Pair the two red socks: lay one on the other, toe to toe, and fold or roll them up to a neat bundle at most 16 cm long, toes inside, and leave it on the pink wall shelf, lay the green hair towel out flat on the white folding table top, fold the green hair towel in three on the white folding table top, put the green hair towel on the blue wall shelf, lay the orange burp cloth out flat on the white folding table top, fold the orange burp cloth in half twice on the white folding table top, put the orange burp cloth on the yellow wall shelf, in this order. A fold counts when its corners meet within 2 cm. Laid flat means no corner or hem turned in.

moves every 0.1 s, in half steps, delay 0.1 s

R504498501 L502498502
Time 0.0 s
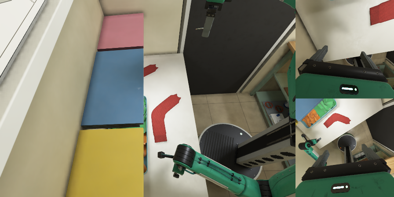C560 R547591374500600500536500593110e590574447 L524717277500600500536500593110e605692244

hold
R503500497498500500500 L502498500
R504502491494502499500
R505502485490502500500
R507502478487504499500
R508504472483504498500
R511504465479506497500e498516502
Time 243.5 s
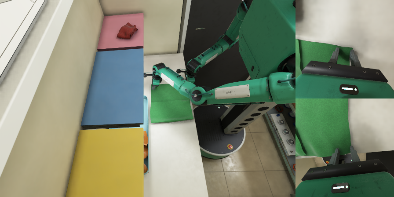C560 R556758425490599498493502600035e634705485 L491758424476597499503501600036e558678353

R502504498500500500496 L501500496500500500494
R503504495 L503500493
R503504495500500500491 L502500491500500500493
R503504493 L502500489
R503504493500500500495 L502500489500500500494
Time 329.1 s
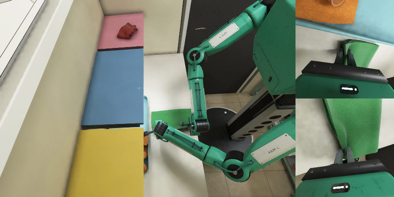C560 R551757340492595532497468595013e557665407 L498757336491594532492468594015e581684272

R501502506500502500495 L501500504502500500493
hold
L502500502
hold
R501502504500500500495 L502500502500498500494
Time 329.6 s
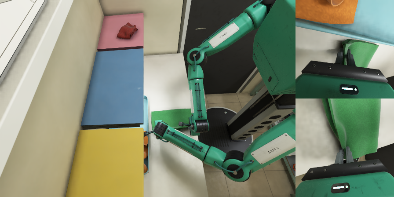C560 R551757341492594532497467595010e557665407 L498757337491594532492467594012e581684271

R501502504500500500495
hold
L502500502500500500500
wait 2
R502486508 L502486508
R501470512 L503470514
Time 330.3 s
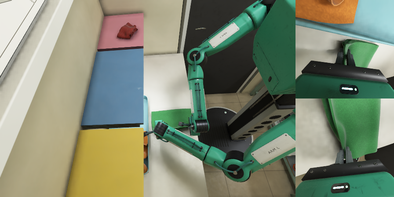C560 R551757341492594532497467594008e557665407 L498757337491594532492467594011e581684271

R502460516e480476521 L502456518
R502456518 L504454518e488486492
R504454520 L502452520
R503452522 L502452520
R503450524 L504450526
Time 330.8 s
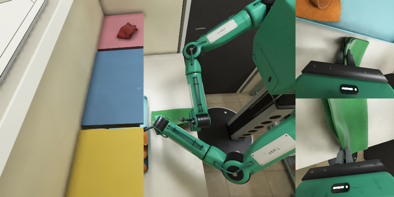C560 R551747345492594532497468595007e553660412 L498747341490594532492467594011e579681270

R502450526502498500500 L502448528
R503448530 L502446534502498502500
R501446533e480468531 L502446534504498501500
R502446534502500500500 L503446530
R502446536504496499500 L503444524502496500500
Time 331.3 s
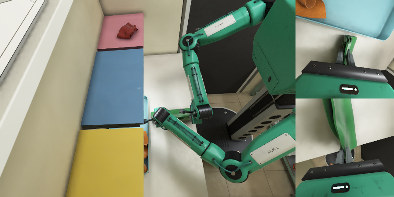C560 R551733352491594532496467594007e548653421 L498733348490594533491466594011e576679270

R502446545504488501500 L504446520504488501500
R499446549507478503500 L505448515507478503500
R494448557509474502500 L507448511509472502500
R493450559508472500500e483448543 L506448509509472502500
R491450561508472500500 L504448507509472502500
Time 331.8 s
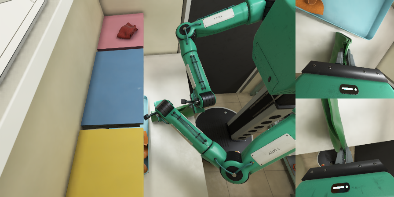C560 R550720364485592535482463591007e543644431 L499720352483592535477462590011e576678269

R487448562509472502500 L503448505508472500500e501496494
R486448558509472502500 L505446505506472501500
R487450550506474501500 L505448505507472503500
R492466530504484501500 L505464503
hold
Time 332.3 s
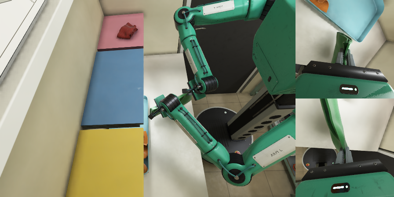C560 R546707378475590536462457582007e540630443 L500707353473590535458456579011e577678268

R502498502502498500500 L502498500502498500500
hold
L502498502
hold
hold
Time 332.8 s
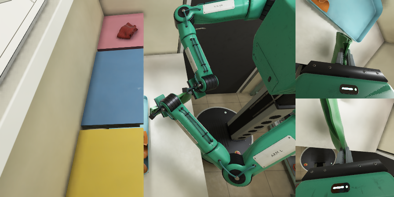C560 R546707378475590536461456581007e540629444 L500707353473589536457456579011e577678267

hold
hold
hold
hold
hold
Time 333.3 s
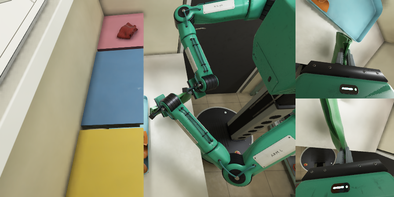C560 R546707378475590536461456581007e540629444 L500706353473589536457456579011e577678267

hold
hold
hold
hold
hold
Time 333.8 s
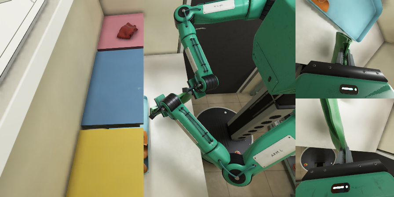C560 R546707378475590536461456581007e540629444 L500706353473589536457456579011e577678267

hold
hold
hold
hold
R493476516505486503500 L504474501505486503500
R485452532508474507500 L508450498508472508500
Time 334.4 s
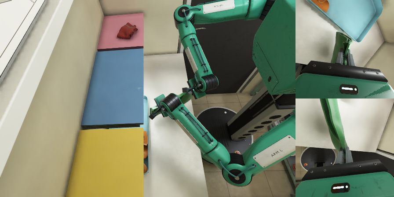C560 R546707378475590536461456581007e540629444 L500706353473589536457456579011e577678267

R479436542508468510500 L514438497508466510500
R477436542510466510500e500430537 L515438495508466510500
R470436541510466510500 L515436493508468510500e505502495
R467436538510468508500 L516436490510468508500
R465432535510468510500 L516432490510466510500
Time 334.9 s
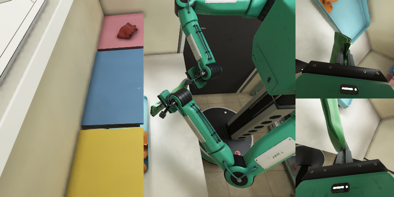C560 R540693388459585534445447565007e540613453 L503693352457584532442447562011e579681266

R469436534510468510500 L518436490508466510500
R466430530510468510500 L514432491508468510500
R465430526510468510500 L512430491508468508500
R466430522510468510500 L508432492510466510500e482494518
R469430515510470510500 L507432492508468510500
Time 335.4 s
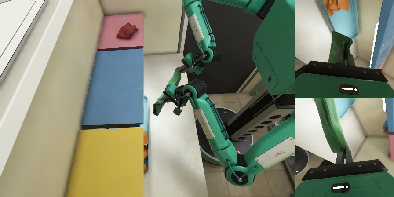C560 R530675395443578526435438543007e544597465 L506675349442578524432438539011e579681268

R471428508506474509500 L505430495506474509500
R474426504504480507500e528450535 L503424495504480509500
R476424503502484508500 L502420498502482508500
R476422503502484510500 L503418495502482508500
R479418505504484509500e534458533 L503418497502482508500
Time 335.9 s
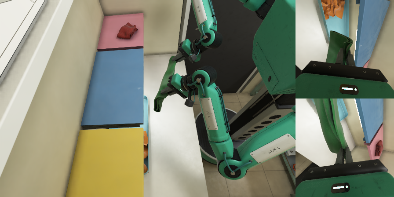C560 R522657398433572517432431525007e552583474 L507657347432572514431431521011e571676274

R479416505504484507500 L503416497502484510500e455460526
R476418503502484508500 L502416498502484510500
R474422502502484510500 L502420498502484510500e460452523
R472428502502484510500 L502428498502482508500e459430499
R472432502502482510500 L501434496502482508500e455400465
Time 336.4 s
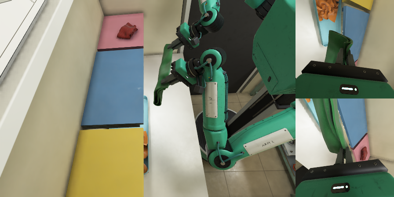C560 R516636399426566508435426514007e561574483 L507636347426567504434426510011e560666281

R469442499502482508500 L501442494502484510500e461390451
R465450500504484507500 L498450492504484507500e472400457
R459458499 L490458494503490503500
R451462499500494502500 L478464495e489460496
R440468497 L460470497502498500500
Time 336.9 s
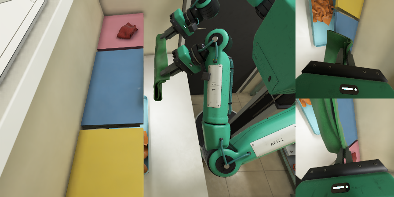C560 R506622399421562499438422505007e566570489 L505622346422562495438422501011e551642273

R430470497500498500500e491498486 L444470496500496500500
R423472497500498498500 L428472498
R421474495 L417474496500498500500e490474510
R419478495500498500500 L411478495502498500500
R419482495502496500500 L409482496502498500500
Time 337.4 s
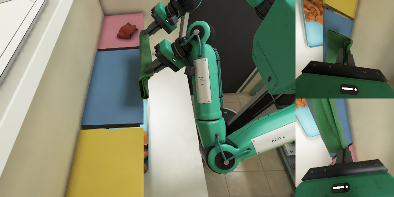C560 R487615398423563497437423504007e564570486 L489615345423563493437423500011e548635276

R420488497e475508469 L411488497502498500500e490478521
R423490497500498498500 L417490496
R427496496500498498500 L423494497502498498500
R429500495499498496500 L430500497501500496500
R430506497501500494500 L430504497501500494500
